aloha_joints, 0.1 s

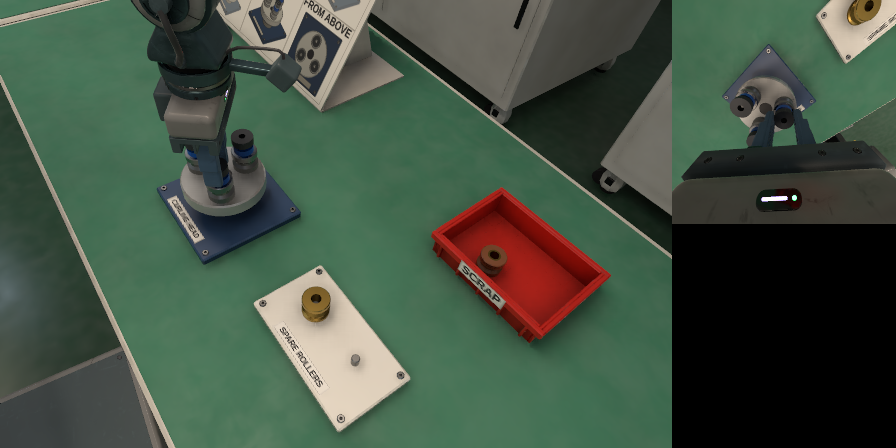R joints -52 35 -67 117 41 56 174, 487 0 113, -1 2 -100, -51 -86 -1, 27. Torso joints 479. Base. Camera 398 -411 528, 33 51 -79, 87 -48 5
[-0.905, 0.613, -1.177, 2.041, 0.710, 0.982, 3.033, 0.24, 0.479, 0.000, 0.000, 0.000]

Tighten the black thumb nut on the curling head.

[-0.907, 0.616, -1.181, 2.041, 0.714, 0.984, 3.030, 0.38, 0.479, 0.000, 0.000, 0.000]
